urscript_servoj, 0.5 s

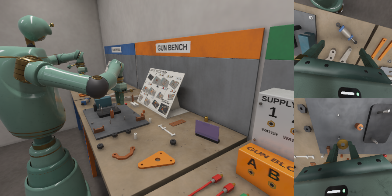R joints 76 43 -69 108 121 -125 91, 459 -201 977, 0 0 -100, -25 97 0, 33. L joints 98 76 -84 138 135 -116 101, 324 299 1044, 0 0 -100, 0 100 0, 110. Torso joints 340. Base. Camera 179 -1102 1287, 44 85 -30, 88 -47 -6
servoj([1.3219, 0.7524, -1.2091, 1.8837, 2.1166, -2.1862, 1.5838]) # right
rq_move(180) # right
servoj([1.7174, 1.3323, -1.4683, 2.4108, 2.3512, -2.0315, 1.7618]) # left
rq_move(0) # left
set_torso([0.340])
set_base([0.000, 0.000, 0.0000])

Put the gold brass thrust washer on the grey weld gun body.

servoj([1.3561, 0.4140, -1.2537, 1.7213, 2.0924, -2.2378, 1.5060]) # right
rq_move(203) # right
servoj([1.7184, 1.3321, -1.4677, 2.4100, 2.3528, -2.0314, 1.7613]) # left
set_base([0.000, 0.000, 0.0006])
